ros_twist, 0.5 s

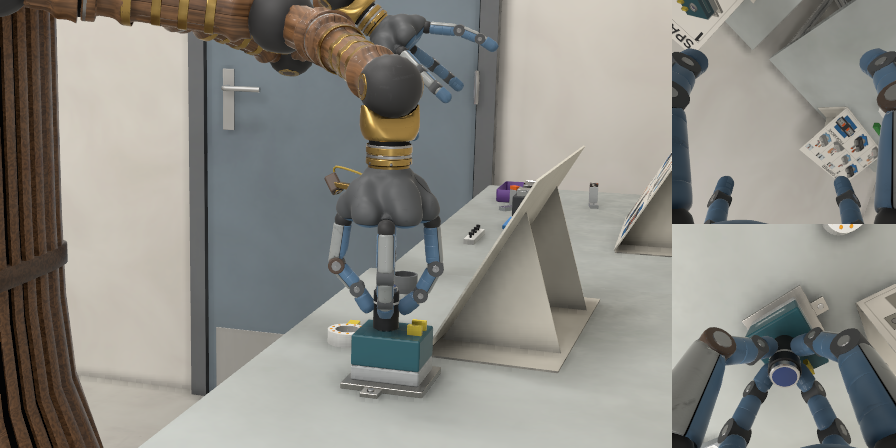R 755 -392 958, 0 0 -100, 98 20 0, 28, tips 0 -23 177, 24 0 178, 1 24 178, -24 0 178. L 707 302 1188, 77 7 -64, -64 -3 -77, 195, tips 0 110 179, 110 0 179, 0 -110 179, -110 0 179. Camera 1080 -1786 1341, -27 94 -19, 96 28 2

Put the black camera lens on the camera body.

right_twist: {linear: {x: -0.001, y: -0.001, z: -0.001}, angular: {x: 0.00, y: 0.00, z: -1.68}}
right_gripper: {position: 0.013}
right_thumb: {thumb_x: 0.000, thumb_y: -0.006, thumb_z: 0.003}
right_index: {index_x: 0.008, index_y: 0.001, index_z: 0.005}
right_middle: {middle_x: 0.001, middle_y: 0.010, middle_z: 0.005}
right_ring: {ring_x: -0.008, ring_y: 0.000, ring_z: 0.004}
left_twist: {linear: {x: 0.000, y: 0.000, z: 0.000}, angular: {x: 0.00, y: 0.00, z: 0.00}}
left_gripper: {position: 0.195}
left_thumb: {thumb_x: 0.000, thumb_y: 0.000, thumb_z: 0.000}
left_index: {index_x: 0.000, index_y: 0.000, index_z: 0.000}
left_middle: {middle_x: 0.000, middle_y: 0.000, middle_z: 0.000}
left_ring: {ring_x: 0.000, ring_y: 0.000, ring_z: 0.000}
